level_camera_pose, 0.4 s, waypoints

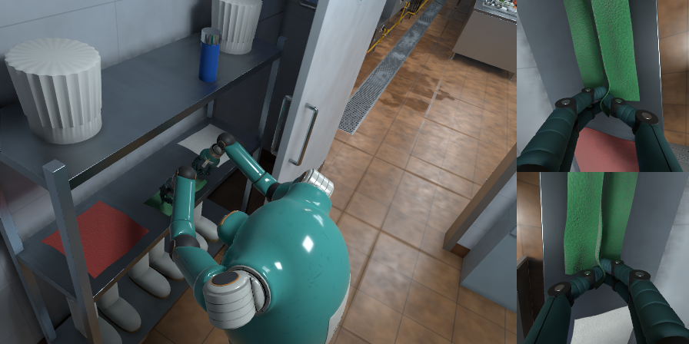R -78 1103 1250, -44 89 14, -85 -46 26, 0, tips 0 -7 146, 12 2 147, -12 3 147. L -179 1104 1065, -33 88 34, 61 48 -63, 0, tips 0 8 146, 12 -3 147, -12 -1 147. Camera 1950, 11 64 76, 98 -18 0
R481776563456589514415454526000t500500500i500500500m500500500 L455776516467588534561548437000t500500500i500500500m500500500

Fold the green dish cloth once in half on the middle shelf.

R473783568461591513413459527000t500525486i500479488m500480489 L447784520471588538552548429000t500475485i500521488m500520488
